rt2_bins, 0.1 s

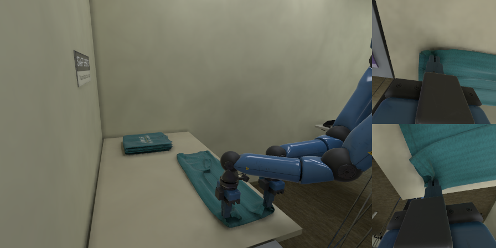R 426 112 36, 0 0 -100, 74 -67 0, 2. L 564 265 37, 0 0 -100, 74 -67 0, 2. Base. Camera 416 899 571, 45 -85 -27, -88 -47 3

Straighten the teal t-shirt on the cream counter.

0 126 129 124 128 128 128 242 127 129 125 128 128 128 242 128 128 128
